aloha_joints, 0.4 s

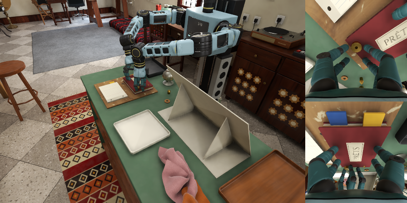R joints 91 25 -102 76 -69 62 42, 538 -25 56, -2 40 -92, -100 -4 0, 80, tips 19 -48 131, 19 48 131, -19 48 131, -19 -48 131. L joints 95 19 -106 70 -81 78 -76, 556 95 52, 0 0 -100, -58 -82 0, 33, tips 18 25 131, 19 -25 131, -19 -24 131, -19 24 131. Torso joints 624. Base. Camera 890 887 621, -36 -70 -62, -89 46 0
[1.657, 0.339, -1.849, 1.222, -1.407, 1.362, -1.332, 0.30, 0.018, 0.025, 0.131, 0.019, -0.025, 0.131, -0.019, -0.024, 0.131, -0.019, 0.024, 0.131, 1.587, 0.439, -1.774, 1.333, -1.203, 1.085, 0.739, 0.72, 0.019, -0.048, 0.131, 0.019, 0.048, 0.131, -0.019, 0.048, 0.131, -0.019, -0.048, 0.131, 0.624, 0.000, 0.000, 0.000]

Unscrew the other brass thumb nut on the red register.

[1.615, 0.299, -1.804, 1.085, -1.425, 1.395, -2.570, 0.22, 0.018, 0.020, 0.131, 0.019, -0.020, 0.131, -0.019, -0.020, 0.131, -0.019, 0.019, 0.131, 1.574, 0.438, -1.777, 1.326, -1.204, 1.074, 0.732, 0.70, 0.020, -0.047, 0.131, 0.019, 0.046, 0.132, -0.019, 0.048, 0.131, -0.019, -0.048, 0.131, 0.624, 0.000, 0.000, 0.000]
